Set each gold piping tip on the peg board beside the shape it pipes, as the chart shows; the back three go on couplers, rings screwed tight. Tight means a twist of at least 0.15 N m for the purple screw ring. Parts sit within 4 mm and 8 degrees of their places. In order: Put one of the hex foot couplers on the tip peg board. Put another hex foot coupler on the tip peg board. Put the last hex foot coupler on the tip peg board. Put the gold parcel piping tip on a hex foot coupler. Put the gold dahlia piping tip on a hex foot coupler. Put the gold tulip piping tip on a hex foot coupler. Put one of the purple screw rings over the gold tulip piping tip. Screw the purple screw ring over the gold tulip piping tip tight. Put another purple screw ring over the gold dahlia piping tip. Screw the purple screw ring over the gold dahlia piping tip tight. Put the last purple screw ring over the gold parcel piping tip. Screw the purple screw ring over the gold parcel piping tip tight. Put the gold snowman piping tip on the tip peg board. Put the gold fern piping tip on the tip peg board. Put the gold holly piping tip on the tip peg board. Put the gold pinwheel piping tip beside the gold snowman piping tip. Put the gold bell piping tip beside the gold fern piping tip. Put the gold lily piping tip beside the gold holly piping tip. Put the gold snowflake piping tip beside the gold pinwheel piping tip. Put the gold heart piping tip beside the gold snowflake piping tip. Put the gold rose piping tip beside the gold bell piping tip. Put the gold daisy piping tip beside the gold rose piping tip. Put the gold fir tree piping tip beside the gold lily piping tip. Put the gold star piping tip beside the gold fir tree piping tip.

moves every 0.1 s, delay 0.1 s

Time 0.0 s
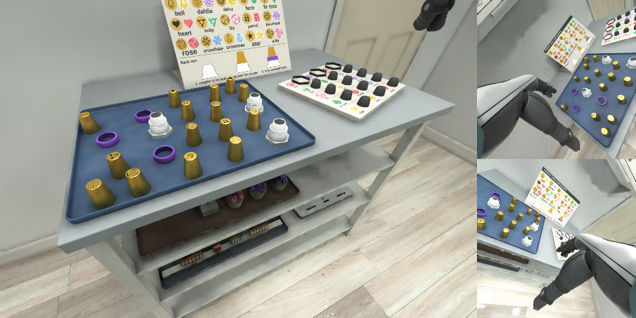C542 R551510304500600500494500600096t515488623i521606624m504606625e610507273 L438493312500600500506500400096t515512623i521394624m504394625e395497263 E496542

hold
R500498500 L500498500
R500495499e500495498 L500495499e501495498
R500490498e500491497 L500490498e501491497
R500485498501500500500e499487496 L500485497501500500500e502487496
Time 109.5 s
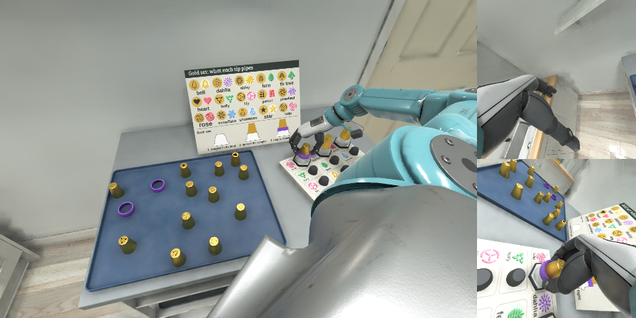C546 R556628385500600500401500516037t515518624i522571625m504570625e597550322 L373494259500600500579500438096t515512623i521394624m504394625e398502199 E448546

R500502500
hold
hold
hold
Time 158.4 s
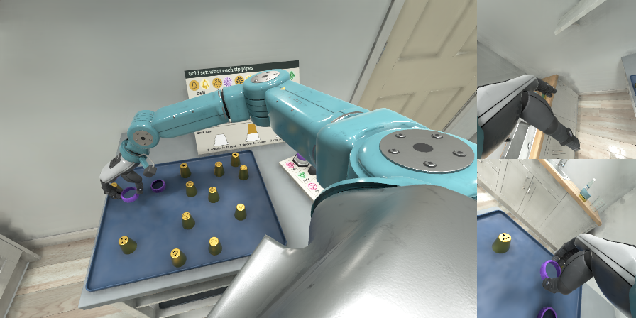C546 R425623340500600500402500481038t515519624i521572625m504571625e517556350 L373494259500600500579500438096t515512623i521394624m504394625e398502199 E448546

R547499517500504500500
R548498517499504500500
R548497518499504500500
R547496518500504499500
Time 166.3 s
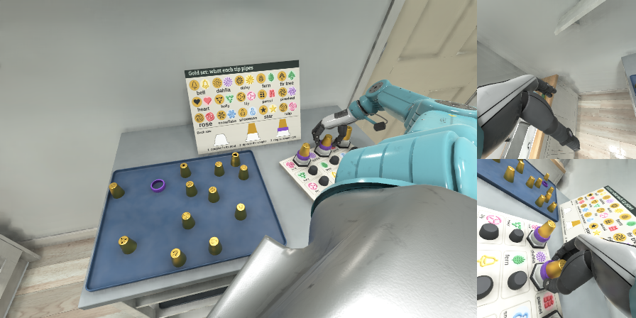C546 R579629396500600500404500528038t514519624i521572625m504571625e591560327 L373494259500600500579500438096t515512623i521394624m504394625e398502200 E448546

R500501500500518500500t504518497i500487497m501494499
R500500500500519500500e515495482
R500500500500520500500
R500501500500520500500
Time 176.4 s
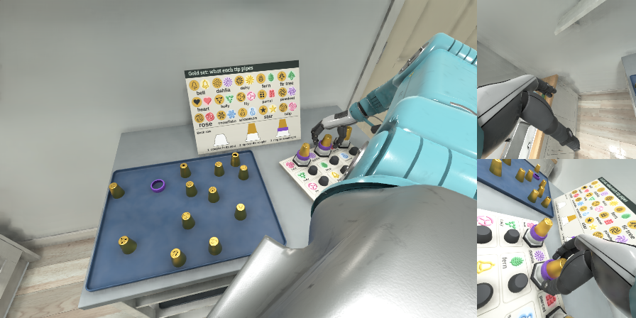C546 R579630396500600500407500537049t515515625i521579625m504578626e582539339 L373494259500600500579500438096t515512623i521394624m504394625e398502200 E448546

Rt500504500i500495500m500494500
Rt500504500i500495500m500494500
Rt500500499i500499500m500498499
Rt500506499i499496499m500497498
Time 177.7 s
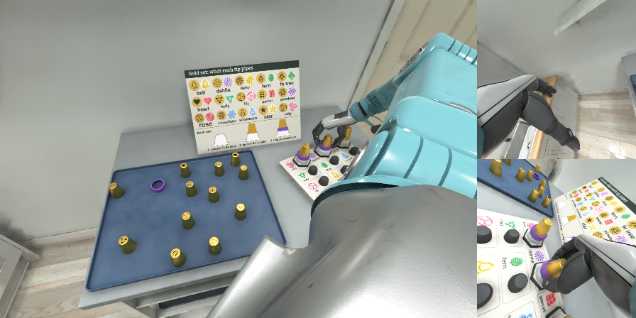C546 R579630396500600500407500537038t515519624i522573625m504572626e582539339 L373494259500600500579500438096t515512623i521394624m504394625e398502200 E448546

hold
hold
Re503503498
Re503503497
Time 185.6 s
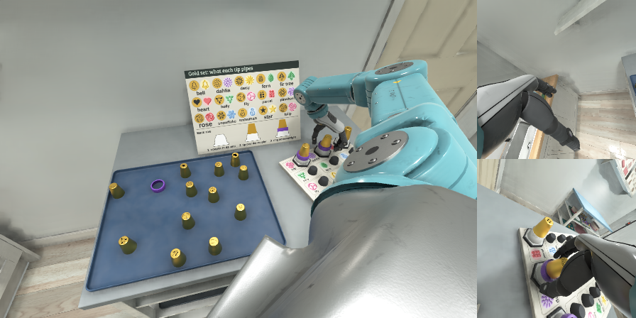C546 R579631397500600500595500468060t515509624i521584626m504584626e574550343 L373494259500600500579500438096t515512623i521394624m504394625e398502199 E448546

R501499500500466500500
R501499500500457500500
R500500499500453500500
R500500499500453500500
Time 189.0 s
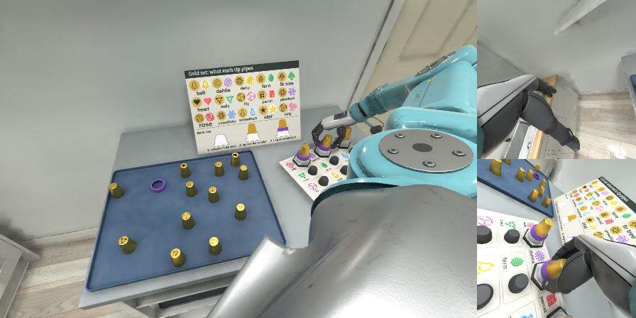C546 R579630396500600500407500537039t515519624i521573625m504573626e587543335 L373494259500600500579500438096t515512623i521394624m504394625e398502200 E448546

hold
Rt502524494i499484496m500490497
R500500500500502500500
R500500500500506500500t501520496i499486497m500491498
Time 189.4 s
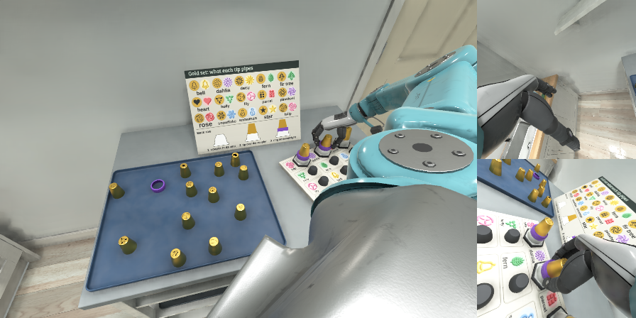C546 R579630396500600500407500538038t515520624i521573625m504573625e588543334 L373494259500600500579500438096t515512623i521394624m504394625e398502200 E448546

R500501500500511500500t501517497i500489498m500493499
R500501500500515500500
R500501500500518500500m500493498
R500501500500519500500t502520496i499487498m500492498
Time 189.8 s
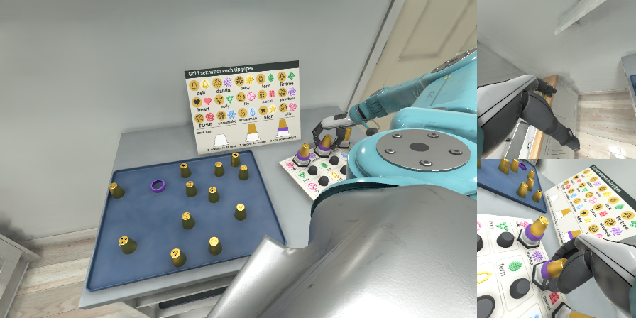C546 R579630396500600500415500553038t515519624i521573625m504573626e591541332 L373494259500600500579500438096t515512623i521394624m504394625e398502200 E448546

R500500500500519500500t502522495i499486497m500491497
R500500500500519500500t503525494i499484496m501490497
R500500500500519500500
R500501500500518500500t502517497i500489498m501493498
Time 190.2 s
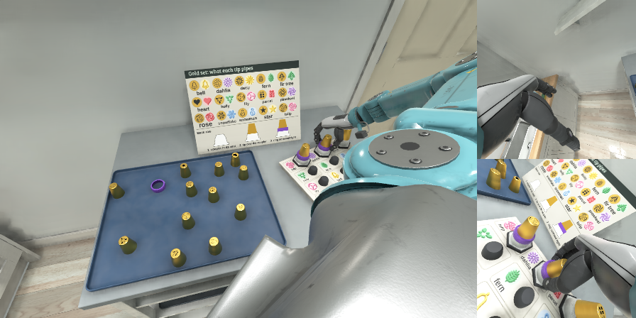C546 R579630397501600500436501577038t515519624i521572625m504572626e595535327 L373494259500600500579500438096t515512623i521394624m504394625e398502200 E448546

R500501500500518500500m500493498
R500501499500519500500
R500501499500519500500t502520496i499488497m500492498
R500501500500518500500t503522495i499486497m500491498
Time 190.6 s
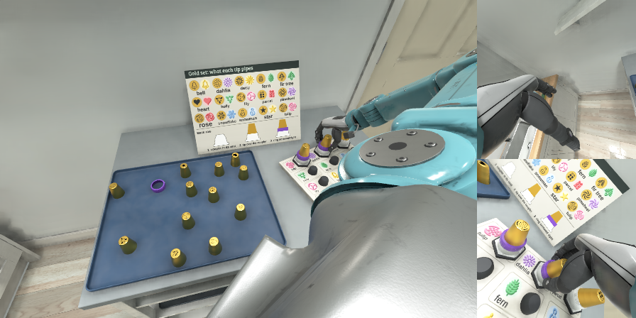C546 R579630397500600500460500591038t515519624i522572626m504573626e595531326 L373494259500600500579500438096t515512623i521394624m504394625e398502200 E448546

R500501500500518500500t503524494i499484496m500490497
R500501500500519500500
R500501500500519500500
R500501501500519500500
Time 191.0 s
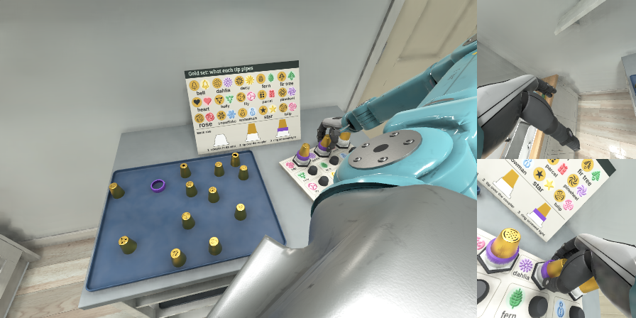C546 R579630397500600500486500599037t515520624i521572626m504572626e592527329 L373494259500600500579500438096t515512623i521394624m504394625e398502200 E448546

R500501500500518500500
R500501500500518500500
R500501500500519500500
R500501500500519500500
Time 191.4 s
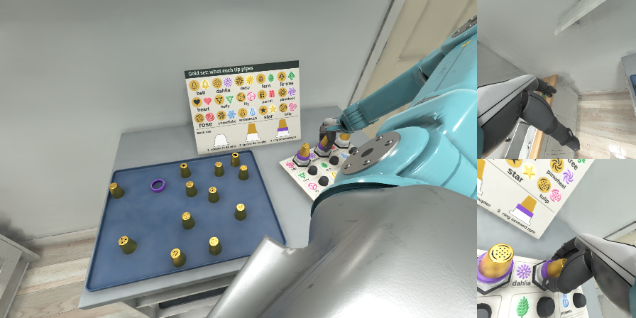C546 R579630397500600500510500599037t516520624i521572625m504572626e589525331 L373494259500600500579500438096t515512623i521394624m504394625e398502200 E448546

R500501500500518500500t502520495i499487497m501492498
R500501500500518500500t502518496i499488497
R500501500500519500500t502520496i499487497
R500500500500519500500t502523494i499485496m500491497
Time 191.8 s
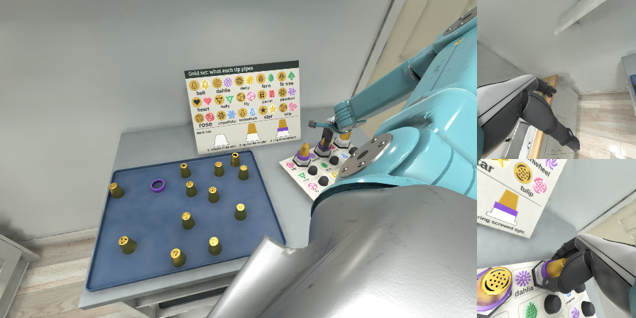C546 R579631397500600500541500591038t516519624i521572625m505572626e587525333 L373494259500600500579500438096t515512623i521394624m504394625e398502200 E448546

R500501500500518500500t502524494
R500501500500518500500
R500500501500519500500t502522495i499486497
R500500501500519500500t502524494i499485496
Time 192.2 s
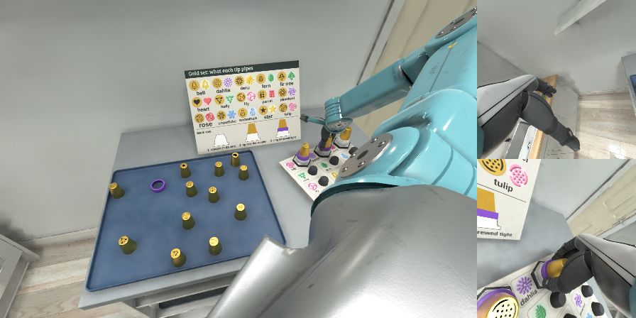C546 R579631397500600500564500577037t516520624i521572625m504572625e586528335 L373494259500600500579500438096t515512623i521394624m504394625e398502200 E448546

R500500501500519500500
R500500501500519500500t501517496i499489497m501493498
R500500501500518500500
R500499500500518500500i499490498
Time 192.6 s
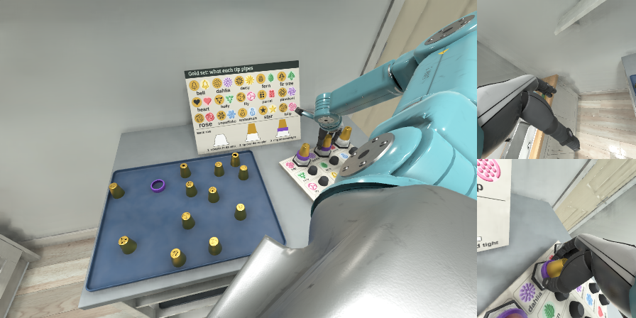C546 R579631397500600500583500556038t515519624i521572625m504572625e584532337 L373494259500600500579500438096t515512623i521394624m504394625e398502200 E448546

R500500500500519500500
R500500500500519499500
R500500500500518499500
R500501500500518500500
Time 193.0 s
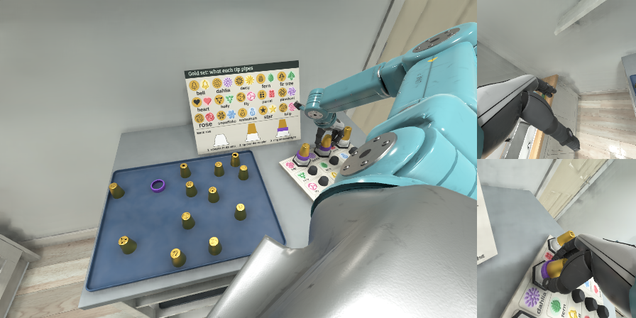C546 R579631397500600500594500535038t515519624i521572625m505572625e583536338 L373494259500600500579500438096t515512623i521394624m504394625e398502200 E448546

R501501500500519500500
R500501500500519500500
R500501500500519500500
R500501500500518500500t502518496i499489498
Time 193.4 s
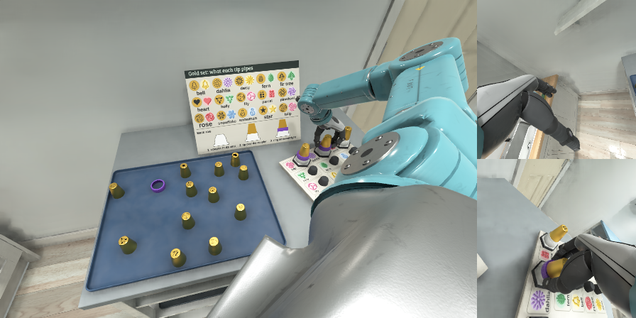C546 R580631397500600500600500504038t515519624i521572625m505572625e579543341 L373494259500600500579500438096t515512623i521394624m504394625e398502200 E448546

R501501500500518500500t502517497m500493498
R501501500500519500500t502520496i499488497m500492498
R500501500500519500500t503522495i500487497
R500501500500519499500t504525494i500485496m500491497
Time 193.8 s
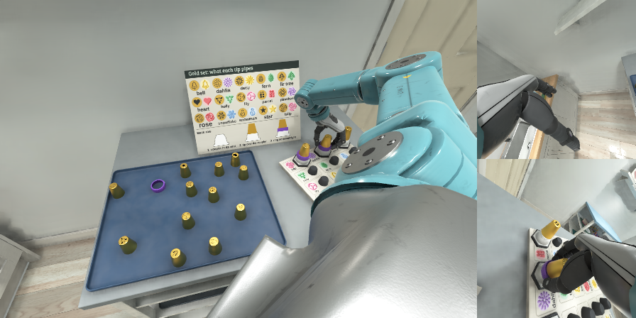C546 R580631397500600500598500480038t514519624i521572625m504572625e577547342 L373494259500600500579500438096t515512623i521394624m504394625e398502200 E448546

R500501500500519499500
R500501499500518500500
R500501499500516500500m500490497
R500501499500513500500
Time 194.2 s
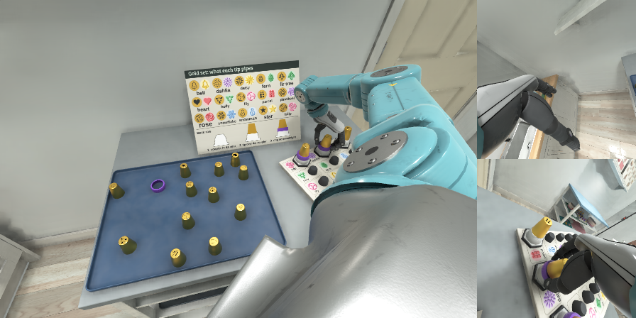C546 R580631397500600500589500455037t513519624i522571625m505573625e572552344 L373494259500600500579500438096t515512623i521394624m504394625e398502200 E448546

R500500499500509500500t507525494
hold
hold
Rt508525494
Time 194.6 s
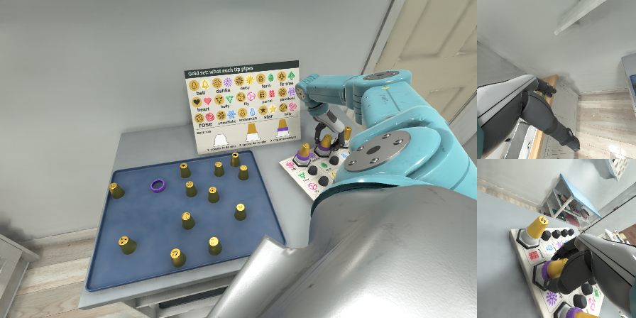C546 R580631397500600500584500446037t513519624i522571625m505572625e569555345 L373494259500600500579500438096t515512623i521394624m504394625e398502199 E448546

hold
hold
Rt509525494i498486497
hold
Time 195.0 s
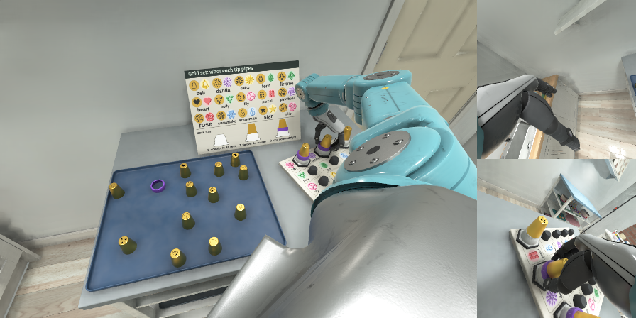C546 R580631397500600500584500446037t514519624i522571625m505572625e569555345 L373494259500600500579500438096t515512623i521394624m504394625e398502200 E448546

hold
R500501500500504500500
R500501500500507500500
R500501500500509500500
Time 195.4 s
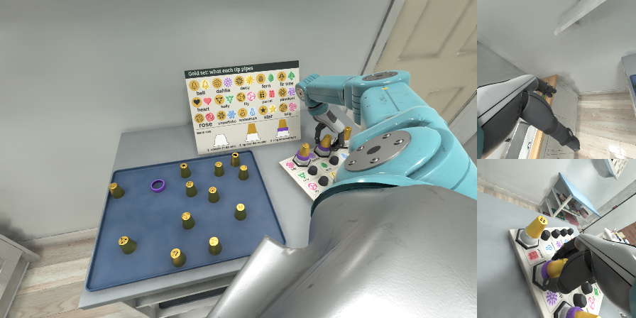C546 R580631397500600500583500444037t514519624i522571625m505572625e569555345 L373494259500600500579500438096t515512623i521394624m504394625e398502200 E448546

R500501499500509500500
hold
R499501499t511525493
hold
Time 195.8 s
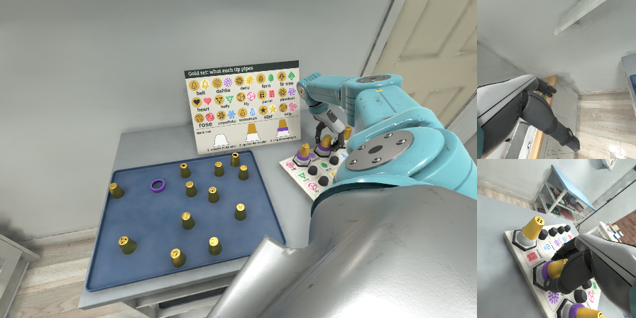C546 R580631397500600500578500438037t513519624i522570625m505572625e566557346 L373494259500600500579500438096t515512623i521394624m504394625e398502200 E448546

hold
hold
Rt512525493
hold
R499501499500502500500
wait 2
Rt506513498i499493499m500495499
Rt499500500i500499500m500499500
Rt500499500i500501500m500501500
Rt500499500i500502500m500502500
Rt501499500i500502500m500502500
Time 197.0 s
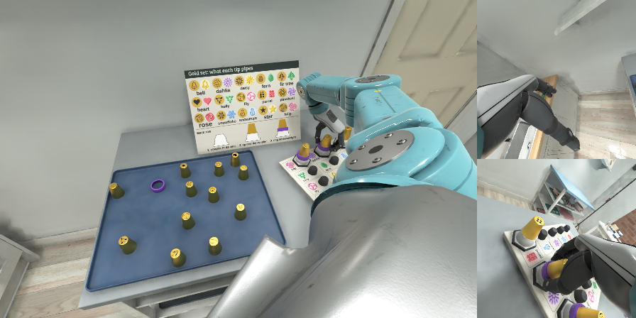C546 R580631397500600500577500437040t513517624i522571626m505573626e566557346 L373494259500600500579500438096t515512623i521394624m504394625e398502200 E448546

Rt500498500i500502500m500503500
Rt501492500i499510500m500508500
Rt501489500i499516499m499511500
Rt501492500i499513499
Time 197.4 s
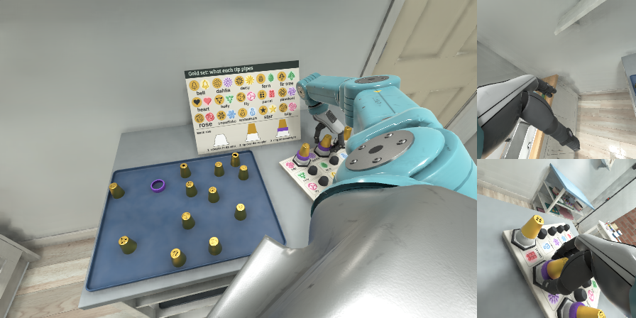C546 R580631397500600500577500436051t514513624i522578626m505580626e566557346 L373494259500600500579500438096t515512623i521394624m504394625e398502200 E448546

Ri499505500
hold
hold
Ri500499500
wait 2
R500494500
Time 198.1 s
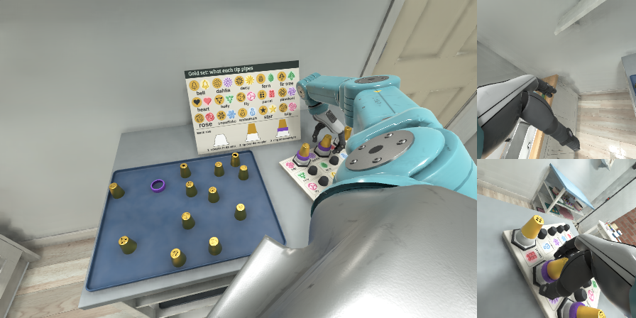C546 R580631397500600500577500436064t515507624i521586625m504586626e566557346 L373494259500600500579500438096t515512623i521394624m504394625e398502200 E448546

R500488500
R500482501
R501478501
R501474500
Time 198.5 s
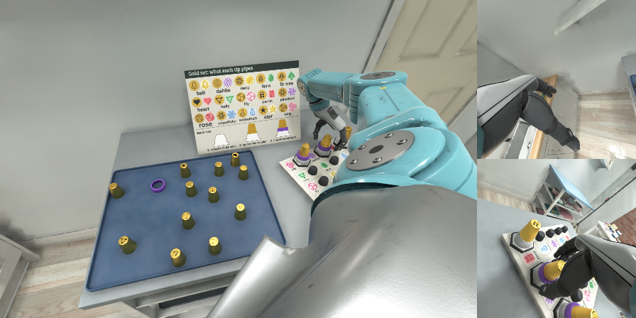C546 R580625397500600500577500436064t515507624i521586625m504586626e569553346 L373494259500600500579500438096t515512623i521394624m504394625e398502200 E448546

R499473498500499500500
R492479497500495500500
R484487495500492500500
R477493494500488500500
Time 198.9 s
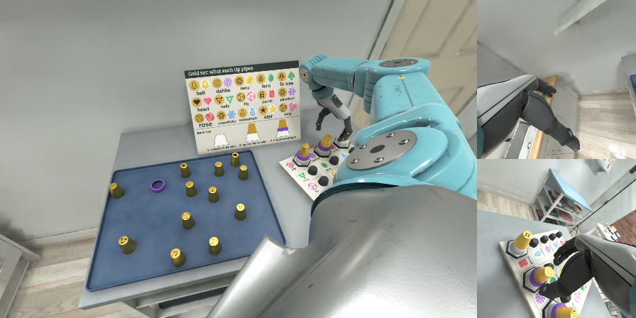C546 R578616396500600500580500440064t515507624i521586625m504586626e573547344 L373494259500600500579500438096t515512623i521394624m504394625e398502200 E448546

R474496493499485500500
R472499493499484500500
R470501493500483500500
R468502492500482501500
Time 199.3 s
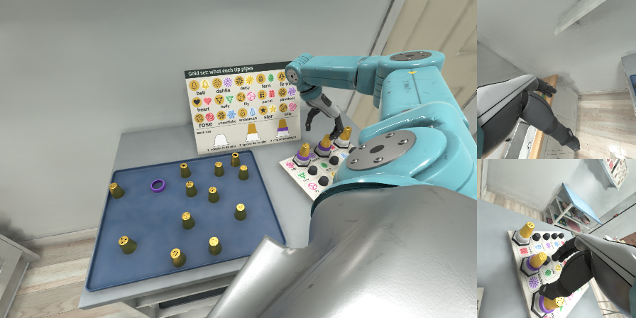C546 R568614394501600500590499456064t515507624i521586625m504586626e575545343 L373494259500600500579500438096t515512623i521394624m504394625e398502200 E448546

R468502491499482501500
R469502491499482500500
R469503491500483500500
R469503492500483501500
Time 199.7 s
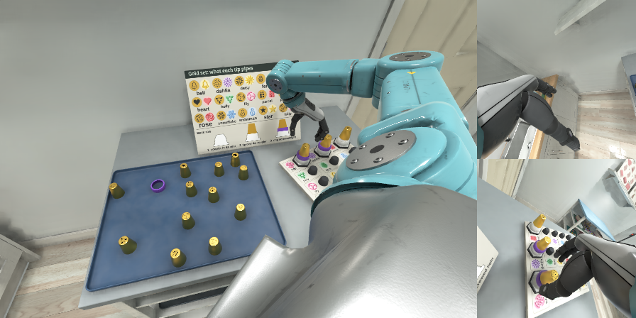C546 R555615390501600500598499482064t515507624i521586625m504586626e575546344 L373494259500600500579500438096t515512623i521394624m504394625e398502200 E448546

R468502493500482501500
R467502493500482500500
R467503492500482500500
R468504491500482500500
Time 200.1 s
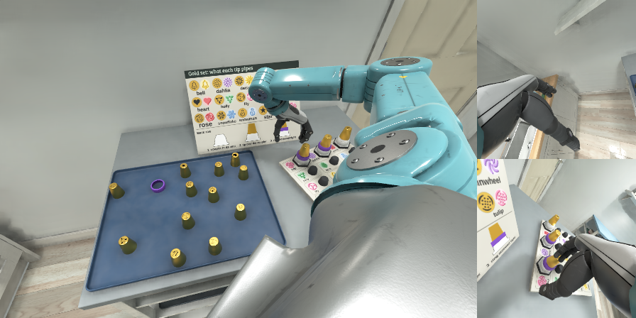C546 R541616387500600500600500508064t515507624i521586625m504586626e572549345 L373494259500600500579500438096t515512623i521394624m504394625e398502200 E448546

R469505490500483500500
R469504490500483500500
R469504491500482500500
R469503492500482500500
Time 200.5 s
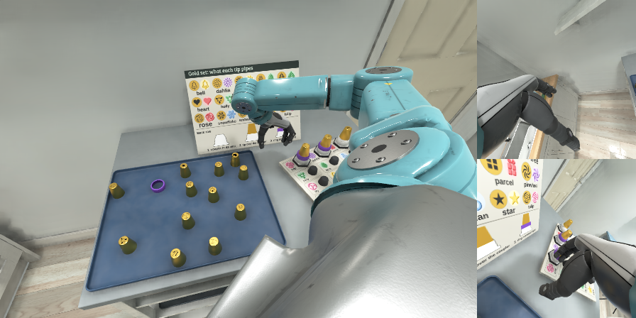C546 R527617383500600500594499533064t515507624i521586625m504586626e567553346 L373494259500600500579500438096t515512623i521394624m504394625e398502200 E448546

R469503492500482501500e487506504
R469503491499482501500
R468504491500482500500
R468505491500483500500
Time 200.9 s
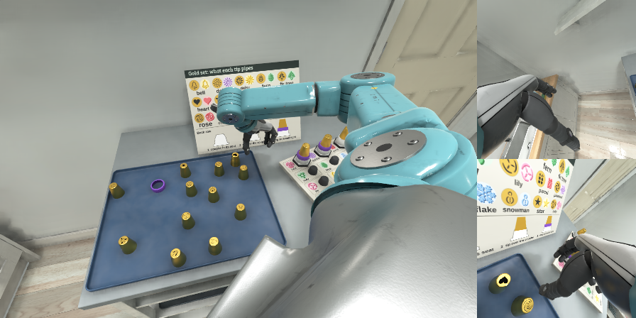C546 R514618380500600500582500557064t515507624i521586625m504586626e562557348 L373494259500600500579500438096t515512623i521394624m504394625e398502200 E448546

R468505492500483500500
R469504493500482500500
R469504492500482501500
R469503492500482501500
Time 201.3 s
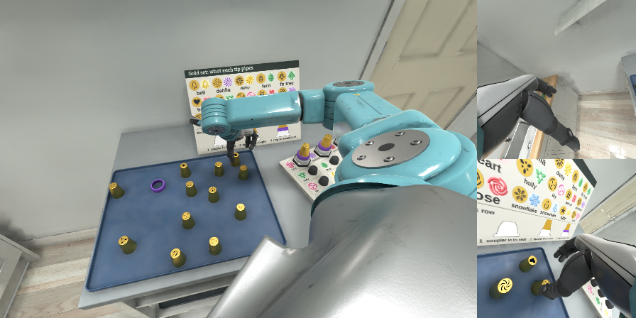C546 R499621376501600500562500579064t515507624i521586625m504586626e553562349 L373494259500600500579500438096t515512623i521394624m504394625e398502200 E448546

R468503492500482500500
R467504492500482500500
R467504492500483500500
R468503491500482500500
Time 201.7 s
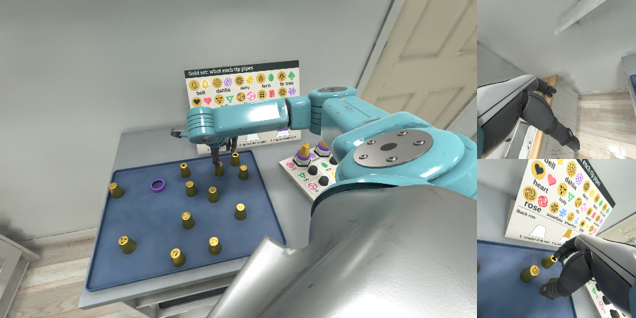C546 R486622373501600500542500591064t515507624i521586625m504586626e548564349 L373494259500600500579500438096t515512623i521394624m504394625e398502200 E448546

R468504491500482501500e484502501
R468503492500482501500
R469502492500482500500
R469502491500482500500
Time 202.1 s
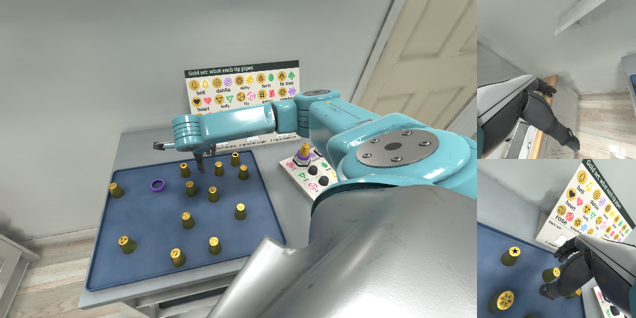C546 R473623369500600500516500599064t515507624i521586625m504586626e541566349 L373494259500600500579500438096t515512623i521394624m504394625e398502200 E448546

R469502491500483501500
R469501492500483501500
R469501492500482500500
R470501493500482500500
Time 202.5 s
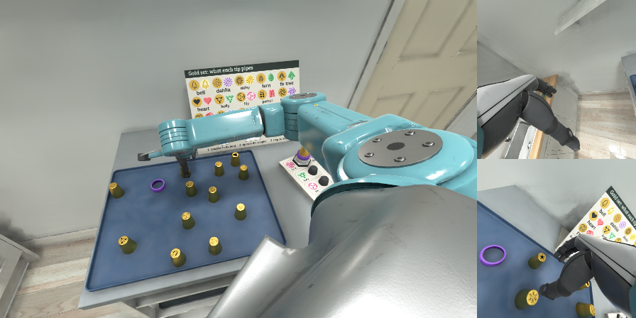C546 R459624366500600500490500600064t515507624i521586625m504586626e534568349 L373494259500600500579500438096t515512623i521394624m504394625e398502200 E448546

R470501493500482501500
R470502492500482501500
R470502491500483500500e484498498
R473503493500486500500
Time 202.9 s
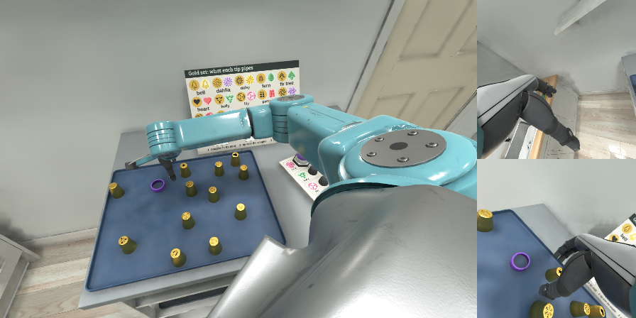C546 R446625362500600500464500593064t515507624i521586625m504586626e528568348 L373494259500600500579500438096t515512623i521394624m504394625e398502200 E448546

R477503495500488501500
R482505495499489501500
R486507495500491500500
R490514497500494500500
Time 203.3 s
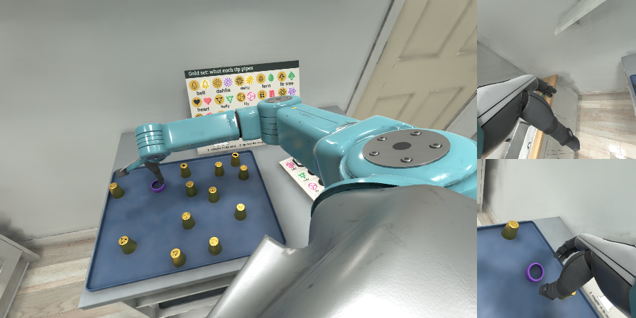C546 R436626360500600500447500585064t515507624i521586625m504586626e522568347 L373494259500600500579500438096t515512623i521394624m504394625e398502200 E448546

R493520498
R497520500500499501500
R499516500
R501511500
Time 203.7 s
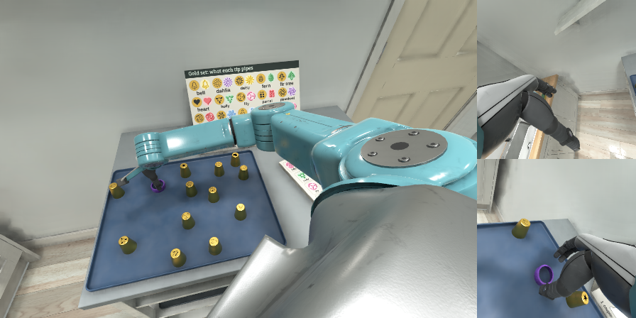C546 R433633359500600500442500582064t515507624i521586625m504586626e519572345 L373494259500600500579500438096t515512623i521394624m504394625e398502200 E448546

R501509500
R500508500
R500507500
R500504500
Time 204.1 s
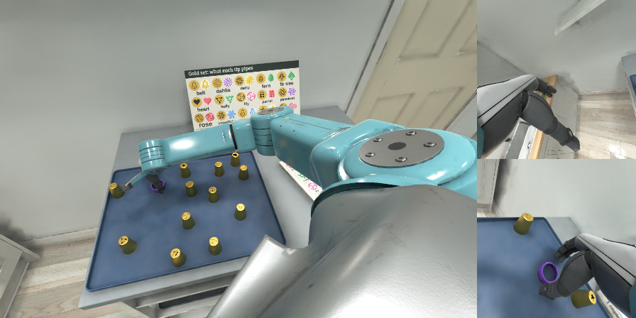C546 R433638359500600500442500582064t515507624i521586625m504586626e519574344 L373494259500600500579500438096t515512623i521394624m504394625e398502200 E448546

hold
hold
R501502500
R501503500
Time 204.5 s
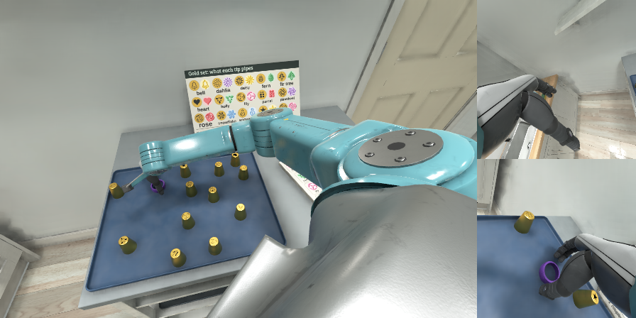C546 R433639359500600500442500582064t515507624i521586625m504586626e519574343 L373494259500600500579500438096t515512623i521394624m504394625e398502200 E448546

R501503500
R500502500
hold
hold
